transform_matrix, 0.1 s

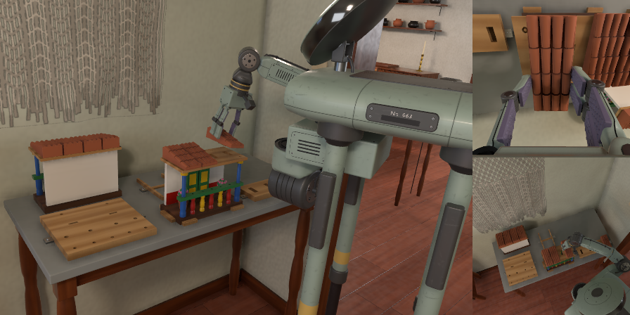R 548 -158 233, 25 7 -97, 34 93 15, 55. Base. Camera -108 941 590, 45 -83 -33, -86 -50 7
matrix: -0.909 0.336 0.246 0.548 0.363 0.929 0.071 -0.158 -0.205 0.153 -0.967 0.233; gripper: 0.055
base: 0.000 0.000 0.000

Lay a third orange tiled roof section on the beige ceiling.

matrix: -0.906 0.337 0.254 0.560 0.369 0.925 0.089 -0.126 -0.205 0.174 -0.963 0.225; gripper: 0.046
